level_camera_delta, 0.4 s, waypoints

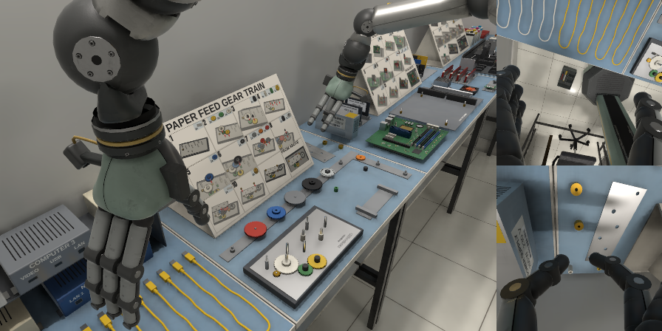R 236 531 1069, -27 96 7, -54 -9 -84, 23, tips 0 -21 145, 23 102 129, 0 19 147, -23 102 130. L -114 305 288, 0 100 0, 49 0 87, 126, tips 0 76 145, 23 -74 147, 0 -74 147, -23 -74 147. Base. Camera 1426, -3 55 84, 100 5 0

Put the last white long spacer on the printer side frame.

R430509567501504502501t500500500i500500500m500500500r500500500 L500500500500500500500 B500500500
